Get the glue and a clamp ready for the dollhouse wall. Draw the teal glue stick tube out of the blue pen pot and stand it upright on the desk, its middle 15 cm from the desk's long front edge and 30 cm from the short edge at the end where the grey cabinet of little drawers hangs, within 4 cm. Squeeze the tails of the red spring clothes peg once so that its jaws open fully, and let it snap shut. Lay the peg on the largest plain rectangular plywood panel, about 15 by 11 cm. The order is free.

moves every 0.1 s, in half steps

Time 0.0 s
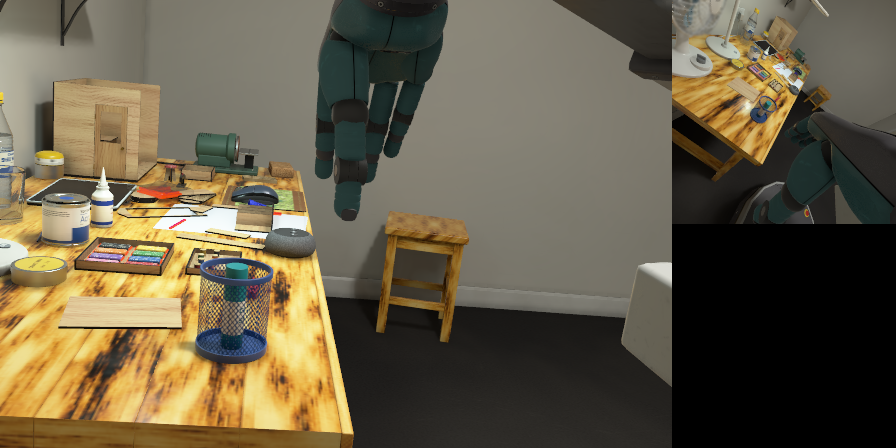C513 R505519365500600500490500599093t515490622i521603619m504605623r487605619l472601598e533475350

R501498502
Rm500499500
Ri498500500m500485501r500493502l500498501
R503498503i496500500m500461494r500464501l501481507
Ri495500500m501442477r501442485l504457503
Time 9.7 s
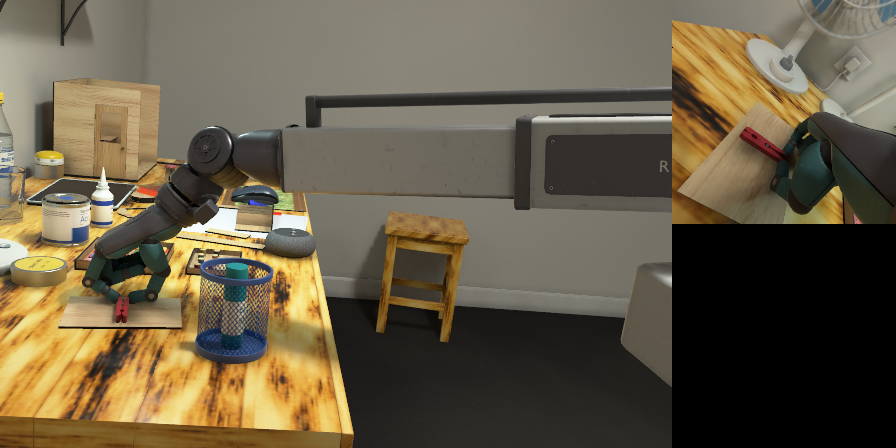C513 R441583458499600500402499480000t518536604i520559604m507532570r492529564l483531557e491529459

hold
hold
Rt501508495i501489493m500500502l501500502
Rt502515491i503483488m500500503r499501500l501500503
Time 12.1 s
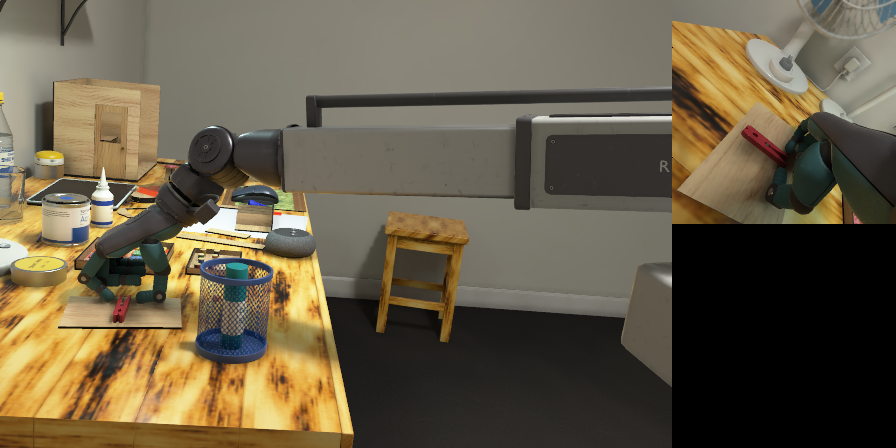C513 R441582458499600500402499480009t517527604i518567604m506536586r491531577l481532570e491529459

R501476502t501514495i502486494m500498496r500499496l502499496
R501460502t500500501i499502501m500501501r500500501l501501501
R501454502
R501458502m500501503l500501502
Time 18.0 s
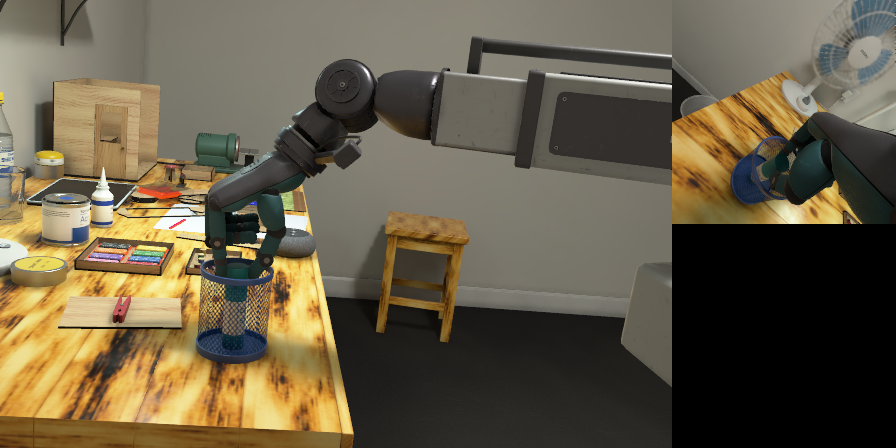C513 R479558433499600500402499480005t515529621i516564622m506534582r492530574l483531565e531507435

Rm500499496r500499496l501499496
R501490502m501499496r500499496l501500496
R501476502m501499496r500499496l501500496
R501454502m500499496r500499496
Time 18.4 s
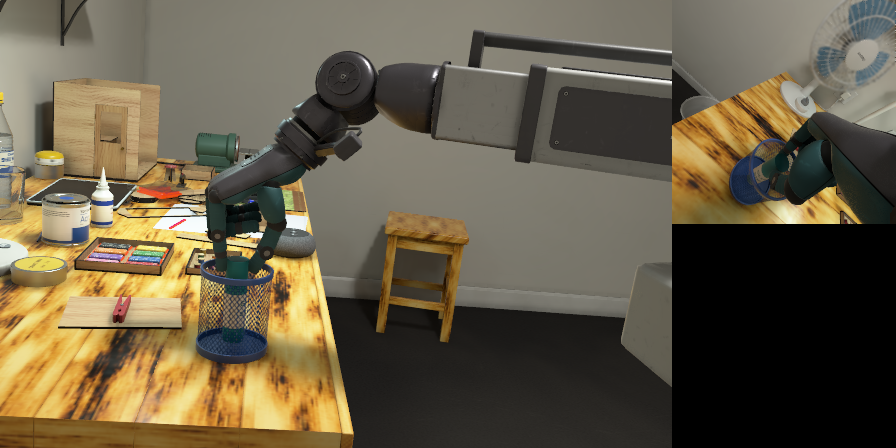C513 R479555433499600500402499480004t515529621i516564622m507532576r492529569l484530559e531506435

R501432502m500499496r500499496l500500498
R501414502m500499496r500500496l500501498
R501404502
R501414502m500500497r500500497
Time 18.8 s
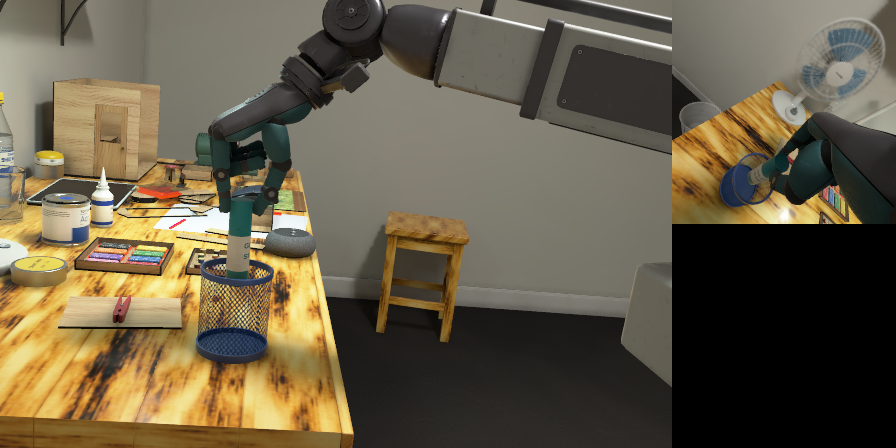C513 R479539433499600500402499480003t515529621i516564622m507531573r492528566l483531557e531492435

R503436501
R503462501
R502484504
R502496504
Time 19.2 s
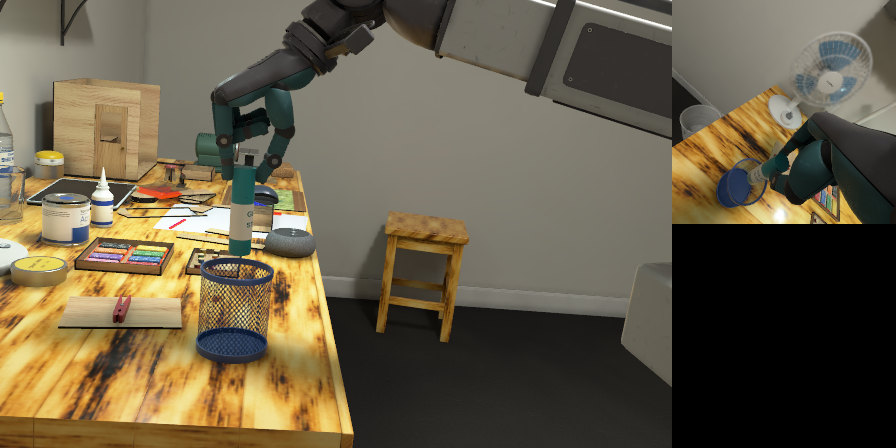C513 R479530433499600500402499480003t515529621i516564622m507532571r492528565l483531556e530484435

hold
hold
R496498521
R490498546
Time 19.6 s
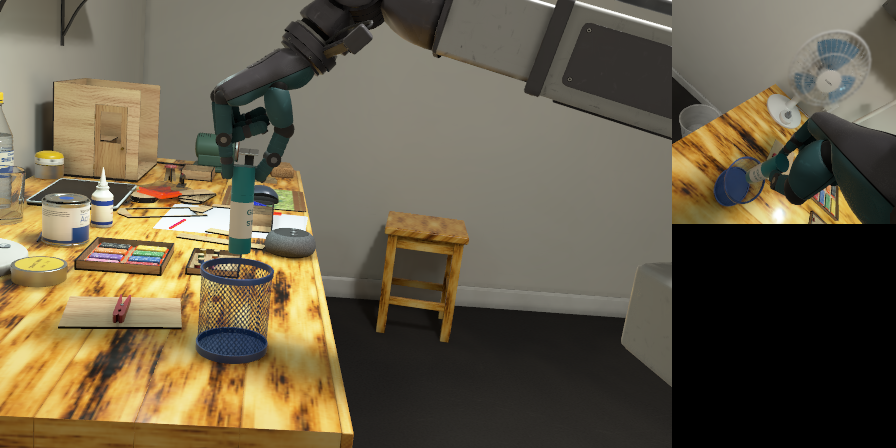C513 R479530436499600500402499480003t515529621i516564622m507532571r492528565l483531556e530484437

R482498572
R477498591
R475506601
R474520599
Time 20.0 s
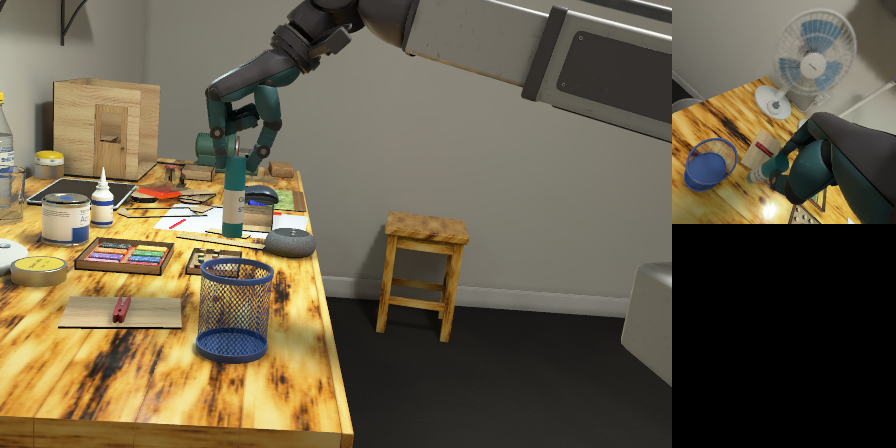C513 R473531454500600499402499479003t515529621i516564622m507532571r492528565l483531556e524484452

R480552581
R485580559
R494592531
R500590511
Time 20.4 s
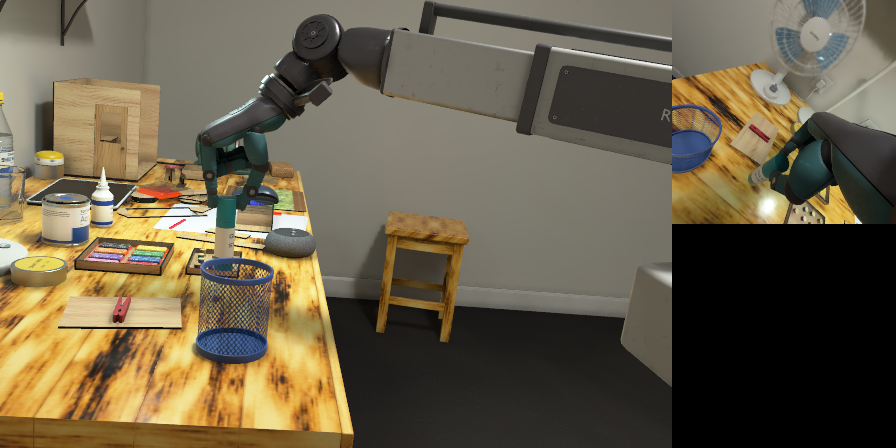C513 R470548465500600499402500479003t515529621i516564622m507532571r492528565l483531556e520497463

R503572503
R503550501
R503532501
R503522501
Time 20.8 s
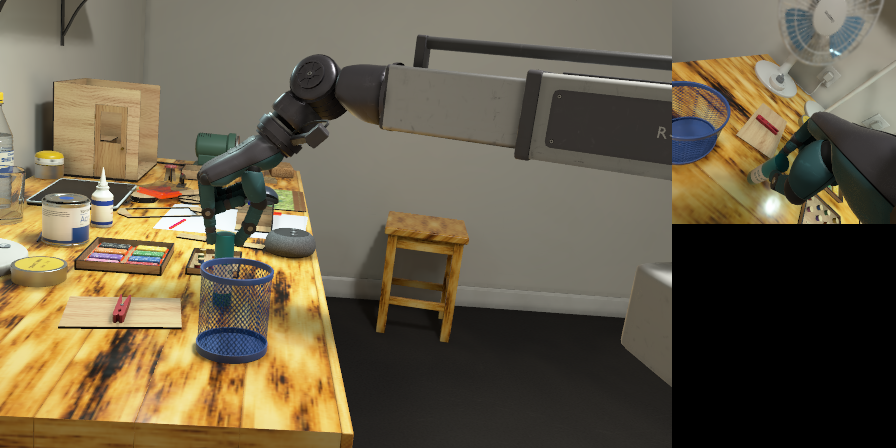C513 R471558465499600500402499480003t515529621i516564622m507532571r492528565l483531556e520507463

R501512502t502513496m500501499r500501498
hold
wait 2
Rt501507498i501494499r500500499
Rt499500500i499500500r500499500
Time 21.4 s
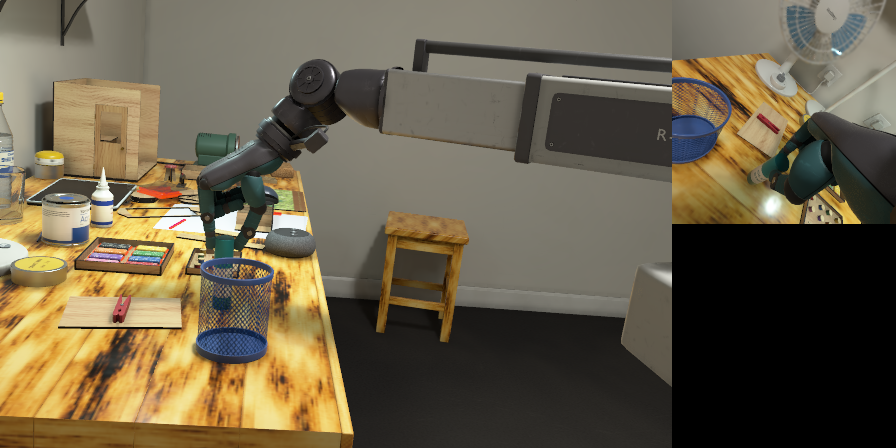C513 R470559465499600500402499480004t516529621i516564623m507533570r492529564l483531556e520508463

Rt500499500i500501500r500499500
Rr499500500
Rt500499500i501500500r500501500
Rt500499500i500501500
Rt500495500i500505500m500500501
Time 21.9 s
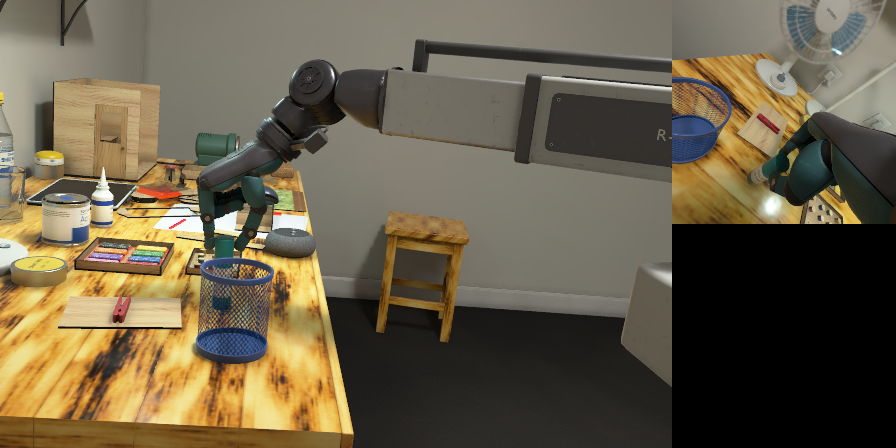C513 R470559465499600500402499480007t515527621i516566623m507533570r492529565l483531557e520509463

Rt500490500i499510500m500501507r499501504l499501504
Rt500489500i499512500m500502507r499501506l499500505
Ri499509500m500500509l500500510
Ri500505500m499502509l500500506
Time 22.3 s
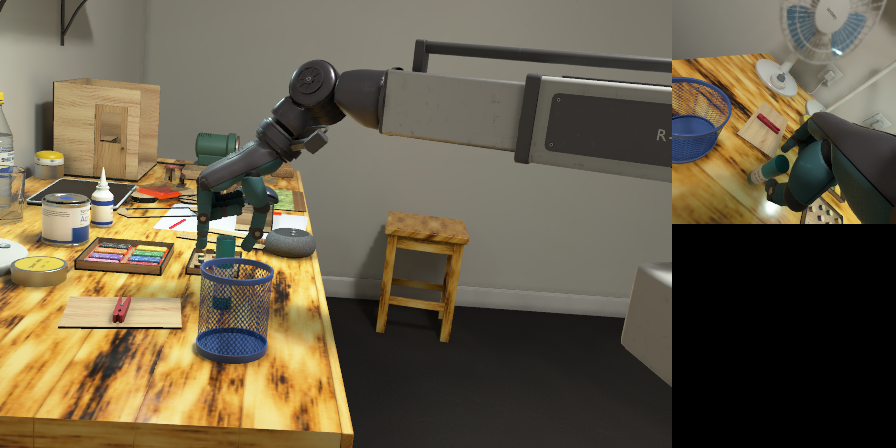C513 R470559465499600500402499480024t515517621i515577623m507534577r492530570l482531562e520509463

Rm499502506r500501503l500500506
Ri500501500m499503505r500501503l500500505
Rm500501503r500501503
Rm500501502r500501503l500501502
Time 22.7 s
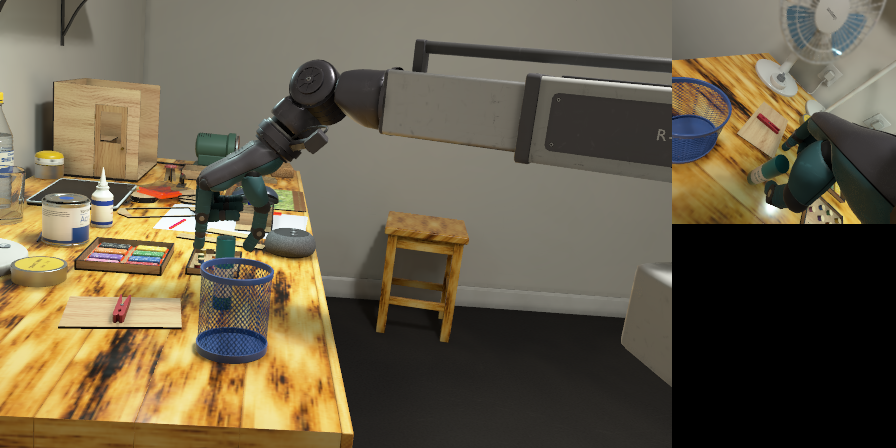C513 R470559465499600500402499480027t515515621i515580623m506536585r492531576l482531568e520509463

Rm500500502l500501502
Rr500500502
Rl500501502
hold
hold
hold
Rl501500500
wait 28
R503492501
R501480502
